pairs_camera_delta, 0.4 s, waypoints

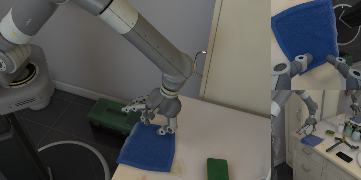R 73 132 990, -18 71 68, -78 -52 34, 34, tips 0 -21 176, 30 126 155, 0 36 178, -30 126 155. Camera 1775, -5 -69 -72

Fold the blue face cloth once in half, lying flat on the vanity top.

position x=+8 y=+29 z=+6 rotation rx=+0.9 ry=-0.8 rz=+0.8 grip=-1 thumb thumb_x=+0 thumb_y=+0 thumb_z=+0 middle middle_x=+0 middle_y=+0 middle_z=+0
